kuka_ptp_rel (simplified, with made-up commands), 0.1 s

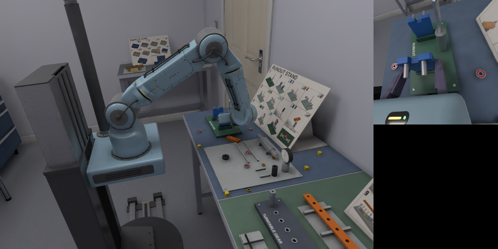R joints 13 53 10 110 53 66 4, 540 126 69, 1 87 -49, 100 -1 0, 55. Torso joints 537. Base. Camera 165 -891 611, 13 88 -46, 98 -19 -8

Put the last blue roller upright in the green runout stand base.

PTP_REL {A1 -0.03, A2 0.30, A3 0.01, A4 -0.12, A5 0.12, A6 -0.11, A7 -0.14}
GRIP(44.5)
